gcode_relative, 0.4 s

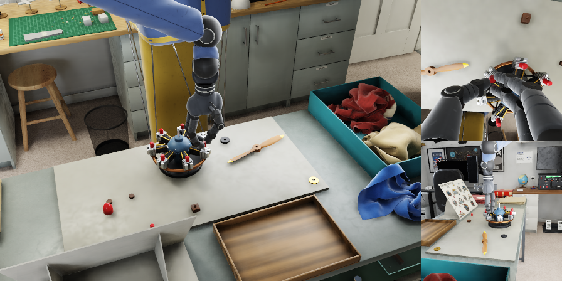R 741 -151 132, 1 -5 -100, 4 -100 5, 2, tips 0 -14 177, 15 14 179, -15 8 177. Base. Camera 1808 -509 1014, -74 26 -62, 35 94 -1

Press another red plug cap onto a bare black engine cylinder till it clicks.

G91 G1 X0.1 Y-0.9 Z-8.6 A0.9 B0.3 C0.0 S0.0
